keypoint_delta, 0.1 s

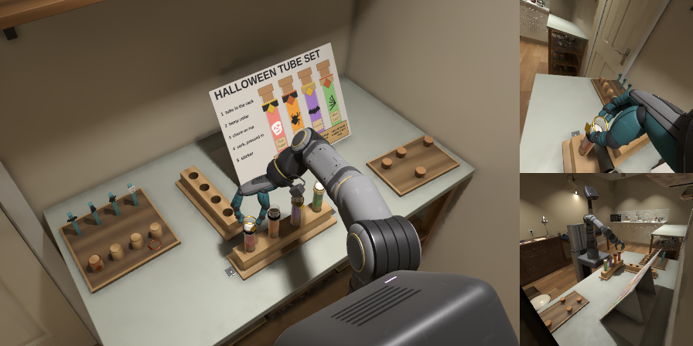R -22 786 579, -10 93 -36, -98 -3 20, 26, tips 13 19 105, 20 57 106, 5 58 105. Base. Camera 960, 0 74 67, 100 0 0

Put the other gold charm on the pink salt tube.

R499502495485500504514501498t501506499i499497499m500497499 B500500500
